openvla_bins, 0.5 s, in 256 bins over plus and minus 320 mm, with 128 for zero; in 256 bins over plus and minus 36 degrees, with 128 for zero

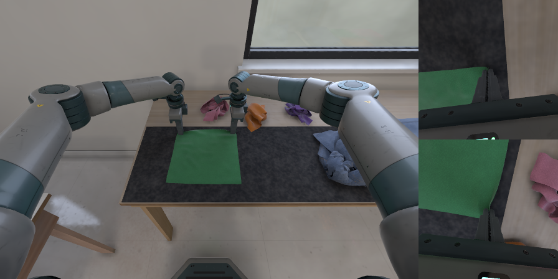R 115 -44 850, 0 65 76, 0 -76 65, 2. L -138 -38 845, 0 65 76, -1 -76 65, 2. Base. Head 0 49. Camera 629, 0 -66 -76

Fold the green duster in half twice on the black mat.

128 124 115 133 128 128 1 128 124 114 133 128 128 0 128 128 128 128 128
